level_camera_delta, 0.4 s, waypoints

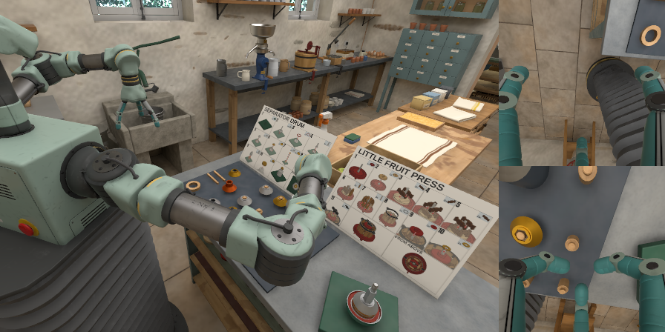R 180 592 533, 0 100 0, 38 -1 -93, 34, tips 0 -25 132, 22 12 132, -22 12 132. L -431 425 950, 0 100 0, 96 0 -28, 142, tips 0 82 147, 71 -41 147, -71 -41 147. Base. Camera 1550, 2 55 83, 100 -4 0

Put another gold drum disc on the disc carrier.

R436534587501499500499t500501500i500500500m500500500 L500500500500500500500 B500500500
